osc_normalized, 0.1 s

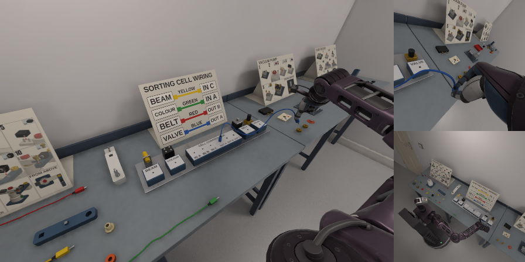R 359 -655 178, 10 4 -99, 43 -90 0, 2, tips 13 28 105, 13 48 105, 5 38 53, -8 36 47, -18 35 42. Base. Head -30 38. Camera 124 -47 504, 68 -40 -62, -51 -86 0

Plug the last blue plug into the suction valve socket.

[0.036, 0.025, 0.053, 0.039, -0.086, -0.055, 1.00, 0.000, 0.000, 0.000, 0.000, 0.000, 0.000, 0.000, 0.000, 0.000, 0.000, 0.000, 0.000, 0.000, 0.000, 0.000, 0.000, 0.000, 0.000, 0.000, 0.000]
